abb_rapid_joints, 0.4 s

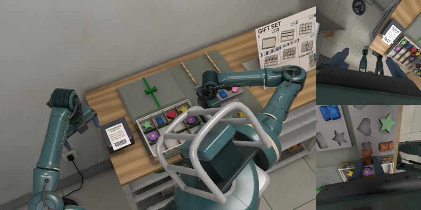R joints 84 83 -91 125 -94 85 148, 342 -344 939, 0 0 -100, -97 25 0, 28. L joints 116 32 -89 83 -69 107 -126, 477 158 1189, 0 0 -100, 0 -100 0, 110. Torso joints 404. Base. Camera -156 323 2147, 46 -36 -81, -69 -72 -7
T_ROB_R: MoveAbsJ [84.4,82.6,-90.8,125.5,-94.3,85.2,147.9], vmax, fine, tool0;
T_ROB_R: g_MoveTo 27.8;
T_ROB_L: MoveAbsJ [116.4,32.1,-89.1,82.6,-69.1,107.3,-126.0], vmax, fine, tool0;
T_ROB_L: g_MoveTo 110.0;
Set_torso [404.3];
Set_base [0.0,0.0,0.0];

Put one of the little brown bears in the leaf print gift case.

T_ROB_R: MoveAbsJ [88.4,70.4,-94.4,123.8,-93.7,85.5,127.1], vmax, fine, tool0;
T_ROB_R: g_MoveTo 18.0;
T_ROB_L: MoveAbsJ [115.8,32.2,-88.2,82.7,-69.6,107.7,-125.8], vmax, fine, tool0;
